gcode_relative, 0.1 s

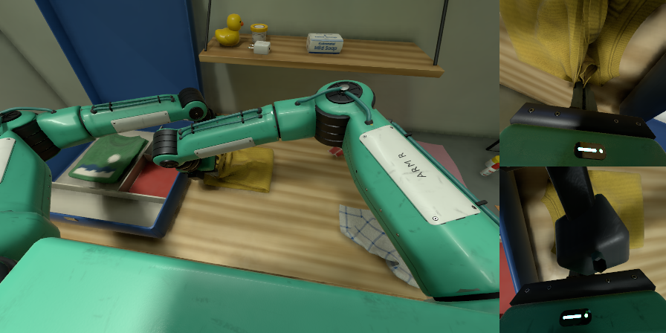R 472 186 61, 36 -27 -89, 0 -96 29, 2. L 621 187 61, 28 -28 -92, -1 96 -29, 3. Base. Head 9 52. Camera 130 14 557, 61 9 -79, 15 -99 0

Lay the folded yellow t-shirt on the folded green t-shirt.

T1 G91 G1 X0.7 Y3.6 Z-2.8 A0.9 B1.2 C-0.5 S0.0
T2 G91 G1 X0.6 Y3.7 Z-3.0 A0.5 B0.6 C-0.5 S0.0
